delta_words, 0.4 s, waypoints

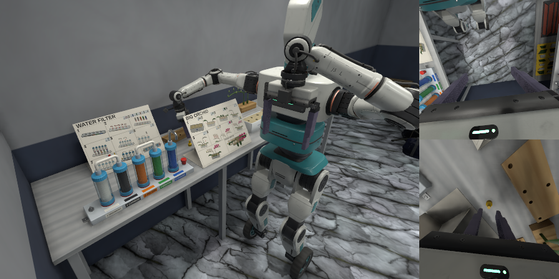R -148 635 1237, 22 98 1, -3 0 100, 39. L 227 330 611, 0 100 0, 66 0 -75, 128. Base. Camera 1516, -1 48 88, 100 2 0

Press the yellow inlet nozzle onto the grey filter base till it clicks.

R down 3 near 1 tipaway 0 L right 0
